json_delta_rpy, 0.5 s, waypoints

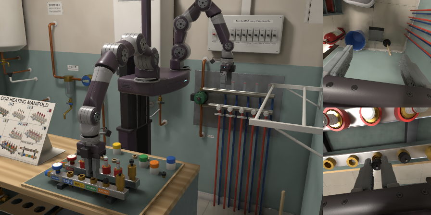R 130 -676 962, 0 0 -100, 99 15 0, 19. L 323 257 1153, 0 0 -100, 0 100 0, 94. Base. Camera 847 -1416 1505, -48 83 -28, 87 50 0

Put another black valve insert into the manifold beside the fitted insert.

{"right": {"position": {"x": 0.5, "y": 1.1, "z": -13.5}, "rotation": {"roll": 0.2, "pitch": -0.1, "yaw": -0.5}, "grip": 0.00}, "left": {"position": {"x": 0.1, "y": -0.3, "z": 0.0}}, "base": {"forward": -0.3, "left": 0.1, "turn_left": 0.0}}
